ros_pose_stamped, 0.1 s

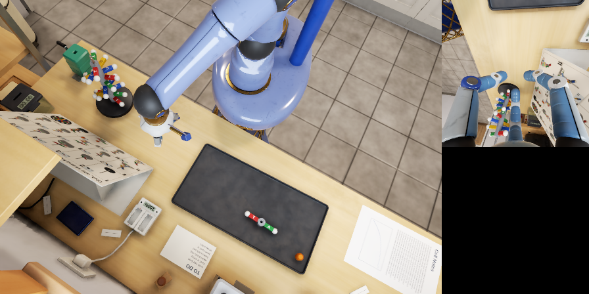R 363 -205 201, -18 -14 -97, 72 -69 -3, 34, tips 0 -25 146, 22 12 146, -21 13 146. Base. Camera 677 28 961, -38 -5 -92, -28 96 6
pose: {position: {x: 0.3634, y: -0.2050, z: 0.2009}, orientation: {x: 0.912, y: 0.393, z: -0.111, w: 0.029}}
gripper: {position: 0.0339}
thumb: {thumb_x: 0.0000, thumb_y: -0.0249, thumb_z: 0.1463}
index: {index_x: 0.0218, index_y: 0.0124, index_z: 0.1462}
middle: {middle_x: -0.0214, middle_y: 0.0127, middle_z: 0.1464}
base: {forward: 0.0000, left: 0.0000, turn_left: 0.000}

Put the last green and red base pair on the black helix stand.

pose: {position: {x: 0.3839, y: -0.1552, z: 0.1861}, orientation: {x: 0.898, y: 0.424, z: -0.107, w: 0.036}}
gripper: {position: 0.0338}
thumb: {thumb_x: 0.0000, thumb_y: -0.0246, thumb_z: 0.1463}
index: {index_x: 0.0212, index_y: 0.0120, index_z: 0.1462}
middle: {middle_x: -0.0212, middle_y: 0.0126, middle_z: 0.1463}
base: {forward: 0.0001, left: 0.0001, turn_left: 0.000}
